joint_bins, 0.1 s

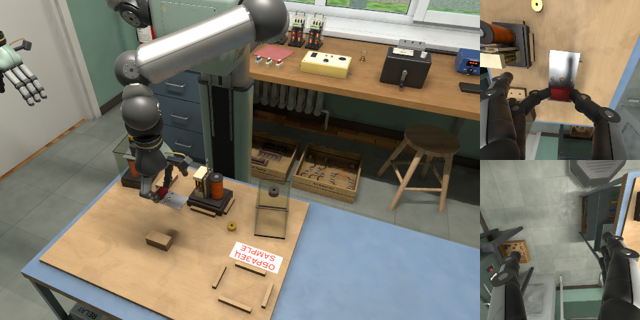R joints -27 133 25 104 -70 34 40, 495 -405 269, 0 0 -100, 0 100 0, 126, tips 0 -75 145, 23 74 147, 0 74 147, -23 74 147. L joints 113 20 -121 80 -72 28 -32, 606 154 171, -4 -1 -100, 100 1 -4, 26, tips 0 23 144, 23 -80 144, 0 -20 146, -23 -80 144. Torso joints 729. Base. Camera 1070 558 755, -71 -30 -64, -38 92 0

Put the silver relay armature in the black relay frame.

128 128 128 128 128 128 128 255 128 128 128 128 128 128 128 128 128 128 128 128 141 135 124 146 131 132 137 22 128 128 128 128 129 129 128 128 128 128 129 129 127 128 128 128
